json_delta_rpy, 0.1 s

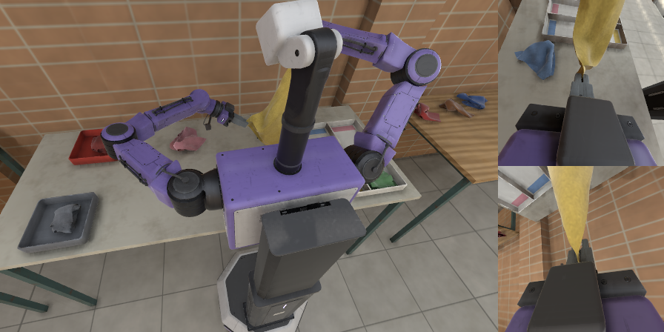R 485 -159 1283, 63 -23 -75, 38 93 3, 6. L 485 8 1029, -14 -83 -54, -99 16 0, 2. Base. Camera -283 189 1667, 63 -17 -76, -23 -97 3

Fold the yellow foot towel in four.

{"right": {"position": {"x": -3.3, "y": -0.2, "z": -3.4}, "rotation": {"roll": 0.4, "pitch": 0.9, "yaw": -2.6}, "grip": 0.05}, "left": {"position": {"x": -2.6, "y": 10.0, "z": 3.2}, "rotation": {"roll": 1.6, "pitch": -0.2, "yaw": 0.5}, "grip": 0.00}}
